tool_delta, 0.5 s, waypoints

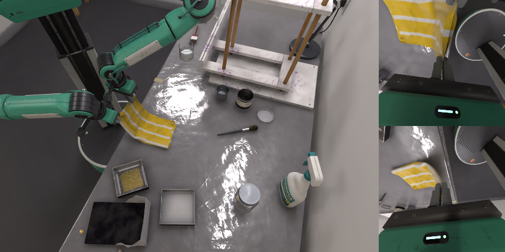R -302 809 517, 22 93 31, -90 8 42, 3. L -257 809 619, 15 99 6, -91 11 41, 4. Camera 948, -1 86 52, 100 1 0

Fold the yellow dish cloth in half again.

R500470500499497500502 L500477500493496501501
